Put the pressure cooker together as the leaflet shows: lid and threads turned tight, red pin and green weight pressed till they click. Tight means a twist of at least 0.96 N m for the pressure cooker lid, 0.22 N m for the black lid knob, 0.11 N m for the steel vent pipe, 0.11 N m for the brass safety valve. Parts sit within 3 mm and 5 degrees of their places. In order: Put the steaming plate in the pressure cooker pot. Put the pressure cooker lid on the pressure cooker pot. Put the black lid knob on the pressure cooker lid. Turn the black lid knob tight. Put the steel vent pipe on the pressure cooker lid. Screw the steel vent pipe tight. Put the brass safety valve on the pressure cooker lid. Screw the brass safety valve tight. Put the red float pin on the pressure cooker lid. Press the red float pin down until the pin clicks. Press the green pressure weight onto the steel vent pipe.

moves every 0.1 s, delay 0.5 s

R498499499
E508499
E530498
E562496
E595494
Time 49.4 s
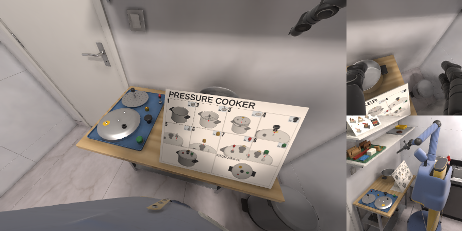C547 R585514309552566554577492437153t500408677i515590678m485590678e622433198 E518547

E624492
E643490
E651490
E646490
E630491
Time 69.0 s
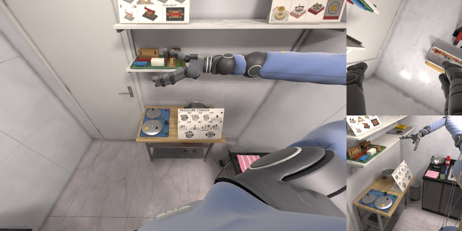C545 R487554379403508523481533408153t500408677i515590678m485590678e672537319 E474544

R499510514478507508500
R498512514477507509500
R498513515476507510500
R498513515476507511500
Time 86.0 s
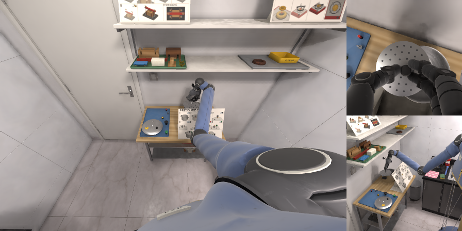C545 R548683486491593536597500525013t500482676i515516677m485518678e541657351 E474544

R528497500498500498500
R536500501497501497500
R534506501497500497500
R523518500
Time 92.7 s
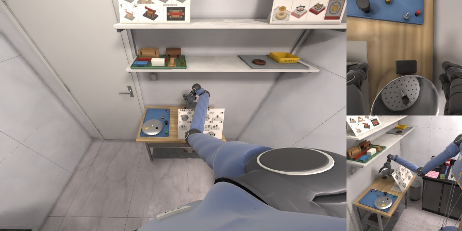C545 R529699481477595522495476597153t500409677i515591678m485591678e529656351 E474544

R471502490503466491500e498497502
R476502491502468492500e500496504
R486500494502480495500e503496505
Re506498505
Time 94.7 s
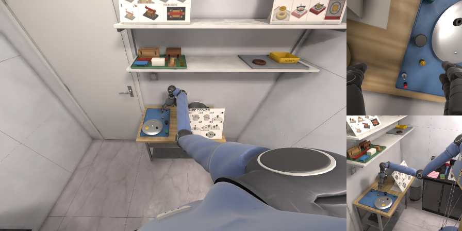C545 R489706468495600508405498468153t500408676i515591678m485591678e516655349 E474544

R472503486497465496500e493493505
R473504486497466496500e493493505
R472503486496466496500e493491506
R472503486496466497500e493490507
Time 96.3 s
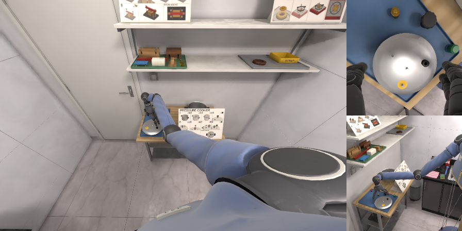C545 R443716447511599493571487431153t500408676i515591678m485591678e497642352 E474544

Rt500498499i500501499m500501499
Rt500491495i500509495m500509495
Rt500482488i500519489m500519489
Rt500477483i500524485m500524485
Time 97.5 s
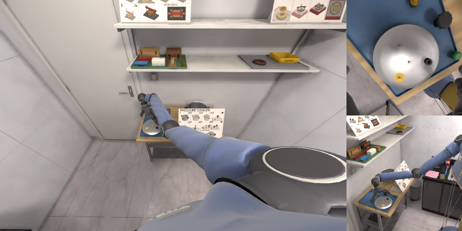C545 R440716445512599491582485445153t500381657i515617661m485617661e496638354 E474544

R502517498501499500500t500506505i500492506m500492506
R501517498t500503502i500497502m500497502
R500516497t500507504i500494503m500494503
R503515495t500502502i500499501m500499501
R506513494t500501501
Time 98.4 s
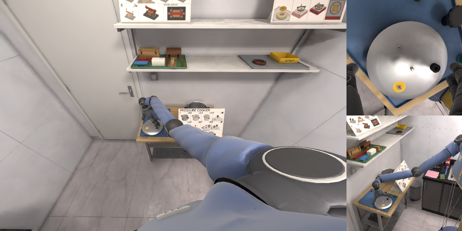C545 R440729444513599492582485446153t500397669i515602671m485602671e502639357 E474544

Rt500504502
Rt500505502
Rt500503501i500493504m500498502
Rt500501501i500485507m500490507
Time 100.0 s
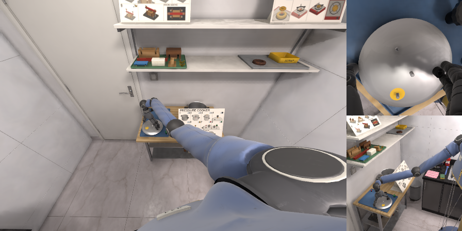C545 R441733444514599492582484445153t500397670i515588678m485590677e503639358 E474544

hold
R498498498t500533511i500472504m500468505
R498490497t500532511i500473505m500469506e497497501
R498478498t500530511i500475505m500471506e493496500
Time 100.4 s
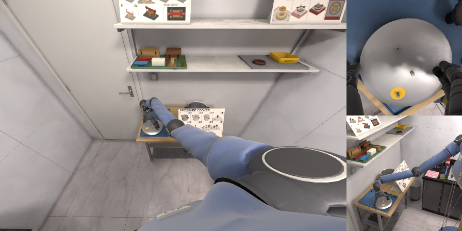C545 R441732444513599492582485445153t500399671i515585679m485588678e503640358 E474544

R500463500t500529510i500478504m500473505e488493500
R504453502t500528510i500479504m500475505e484494496
R517454510499503500500t500527510i500480504e490495499
R529461518499506499500t500526510i500482504m500477505e500490509
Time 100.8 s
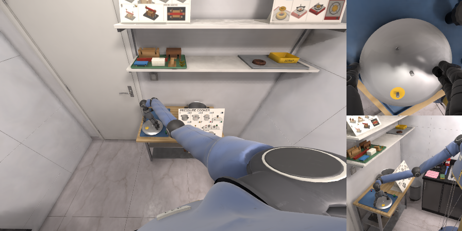C545 R441732444513599492582485445153t500398671i515583678m485587677e503640357 E474544

R539468526499507499500t500525510i500483504m500478505e512485520
R542473529500506499500t500524510m500479505
R543474530500507499500i500484504
R541474529500507499500t500523510
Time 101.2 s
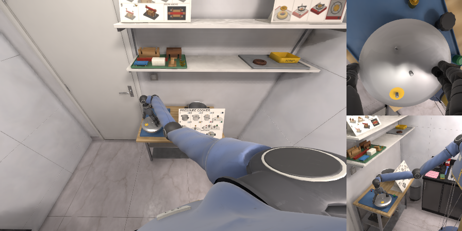C545 R445717446511599492582486444153t500397670i515582678m485586678e498642352 E474544

R541474528500507499500
R542473529501507499500t500525510i500484503
R542475529500507500500t500526510i500483503m500478505
R543474529500507500500
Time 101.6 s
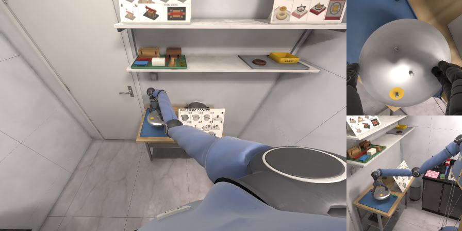C545 R462707459511599490576486436153t500396670i515582679m485586678e503637358 E474544

R544475528500507500500e538463532
R543477526501508500500e540456533
R546479524501508500500e542455530
R550481521500508500500t500524510e541456526
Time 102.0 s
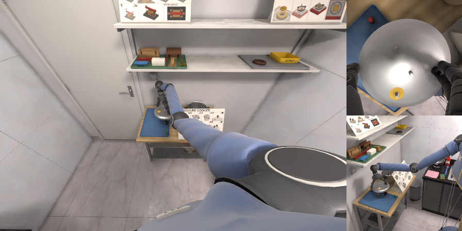C545 R479699472510599489568485429153t500396670i515582679m485586678e513629368 E474544

R552487515500508500500e539466519
R555491511501508500500
R555498506500506500500i500484504m500479505
R553502502500506500500
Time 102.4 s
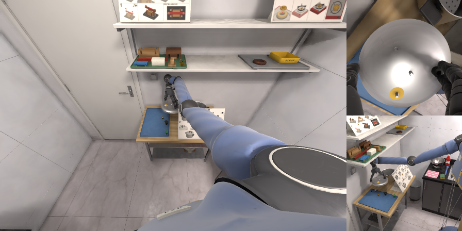C545 R498691485509599488560485421153t500396670i515582678m485586678e527613380 E474544

R553504498500506500500
R554506497500507500500
R554506496500507500500t500525510i500483503m500478505e531504498
R551507496500506500500e529504497
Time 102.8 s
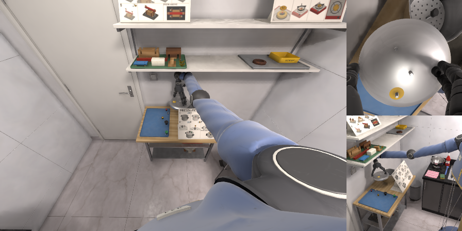C545 R521690492508599487551485415153t500396670i515582678m485586678e542605385 E474544

R544506496500505500500e526500498
R538503496501505499500e522496499
R529502495501504499500e516496500
R521499496500503500500e512494501
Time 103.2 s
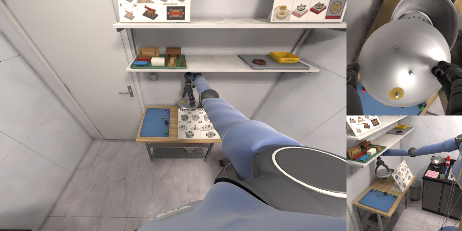C545 R543694493507599486542485411153t500396670i515582679m485586678e555606384 E474544

R511497496t500524509i500484503e506495501
Re502495502
hold
Rt500523510i500485504m500479505
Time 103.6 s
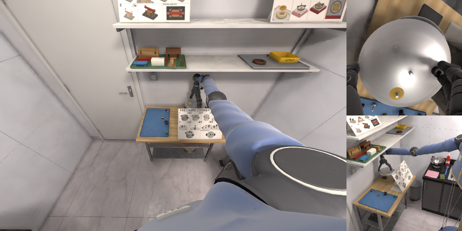C545 R560698493506599487536485408153t500396670i515582678m485586678e564607383 E474544

Rt500521509i500486503m500480505
R499496493500500499500i500487503
R499497491
R499498490501500499500
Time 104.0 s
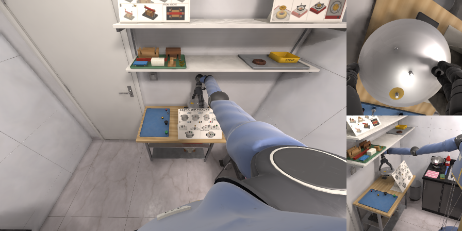C545 R563698493505599486534485407153t500396670i515582678m485586678e566607383 E474544

R500498490501500498500
R500499490
R499499493
R499500495
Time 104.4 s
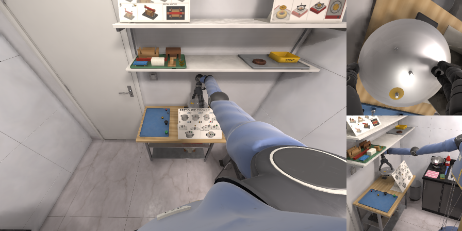C545 R563699492506599487534485407153t500396670i515582679m485586678e566609382 E474544

R499500496
R499500496
R499501495
R499501495
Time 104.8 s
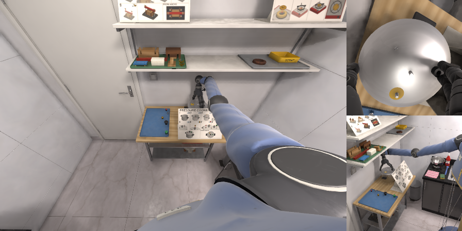C545 R564700490508599488534486407153t500396670i515582679m485586678e566613381 E474544

R499500496
R499500496
R499502495
R499504496
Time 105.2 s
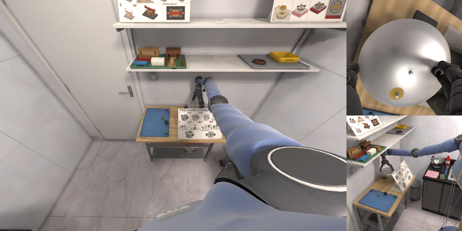C545 R564702490508599488534486407153t500396670i515582679m485586678e566613381 E474544

R500496496
hold
R500496496
hold
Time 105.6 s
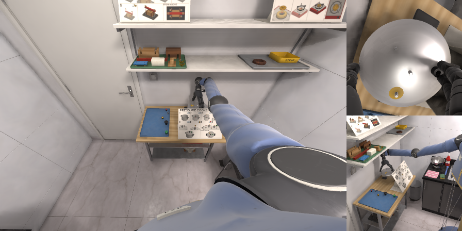C545 R564703491508599488534486407153t500396670i515581679m485586678e566613381 E474544

hold
hold
R500498495
R500501495
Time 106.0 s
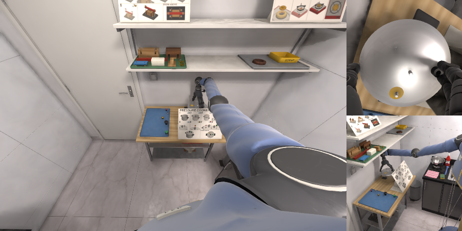C545 R564703491508599488534486407153t500397670i515581679m485586678e566613381 E474544

R500503495
R500506495
R500507495499503500500
R501508495500508500500
R502509495500513500500
R502510495499517500500t500521509i500486503m500482504
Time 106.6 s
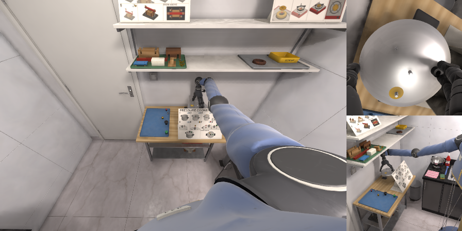C545 R564703491508599488534486407153t500397670i515581679m485586678e567613381 E474544

R503509495500519501500m500483504
R503509494500519501500
R503509493499519500500
R502509493500519500500t500519509i500486504
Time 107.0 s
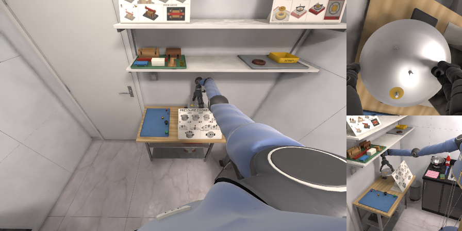C545 R565704492507599487524486404153t500397670i515582678m485586678e567612382 E474544

R502509493500519500500
R502509493499519500500
R502509493499518500500t500520508i500484504
R501509493499516500500t500522509i500482504m500479505
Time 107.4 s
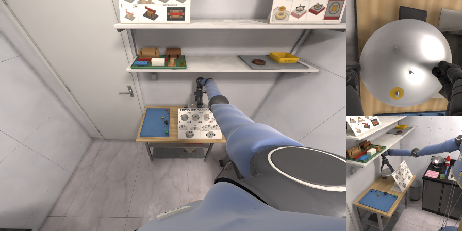C545 R566704492503599486497486401153t500398671i515583678m485588677e567613382 E474544

R501509493500515501500t500523509i500481504m500478505
R500509493500513501500
R500509493499511500500i500481505
R500509493499510500500
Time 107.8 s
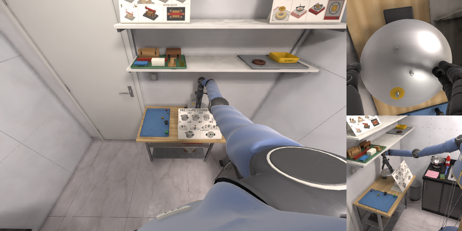C545 R567704492500599486471486405153t500398671i515584678m485588677e568616381 E474544

R499509493500508500500t500521508i500483504m500479505
R499510493499506500500
R499510493499505500500
R499509494500505500500t500520508i500484504m500481505
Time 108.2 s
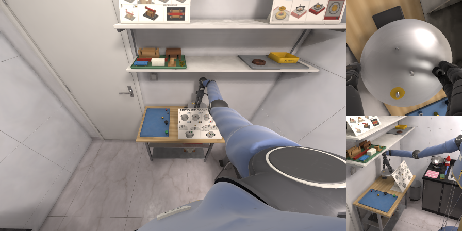C545 R567704491497599486456486412153t500399671i515584677m485588677e567619379 E474544

R499510494500505500500t500519508i500484504
R499510494500505500500t500518508i500485504m500482505
Rt500517507i500486504m500482505
R499510493500505500500m500483505
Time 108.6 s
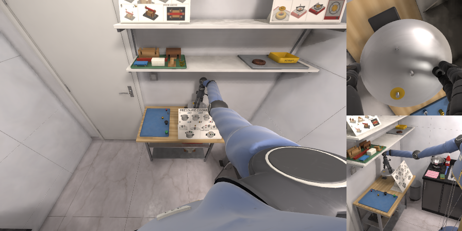C545 R567704491496599486450486415153t500398671i515584677m485588677e567620379 E474544

R499510493500505500500t500516507
R499510494500505500500
R499510494500505500500i500487504
Rm500483505
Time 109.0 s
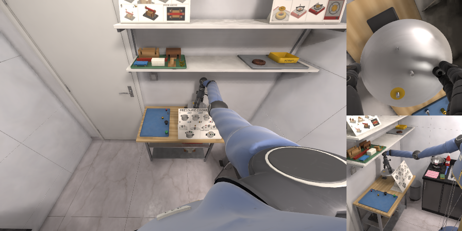C545 R567704491496599486448486416153t500398671i515584677m485589676e567620379 E474544

R498510493500505500500
R499510493500507499500i500486504
R499510493500508499500
R498510494500508500500
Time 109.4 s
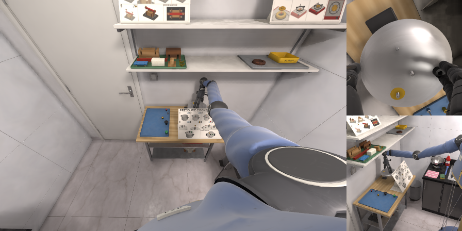C545 R568704491495599486445486418153t500398671i515584677m485589676e567620378 E474544

R497510495501507499500
R497509495502507499500
R496510495502508499500
hold
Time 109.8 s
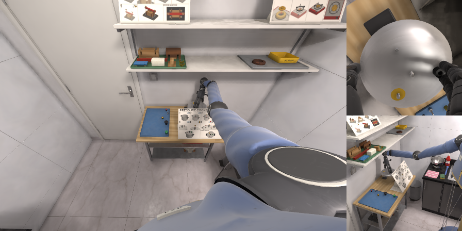C545 R568705490494599485441484421153t500398671i515584677m485589676e567621378 E474544

R500496498500500500500
hold
Rt500518508m500482505
hold
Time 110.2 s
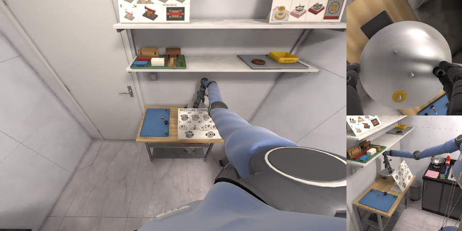C545 R568705490492599485437483424153t500399671i515584677m485589676e567621378 E474544

hold
R497496496t500515507i500489503m500484504
Rt500507503i500495501m500493502
Rt500501500i500501500m500501500
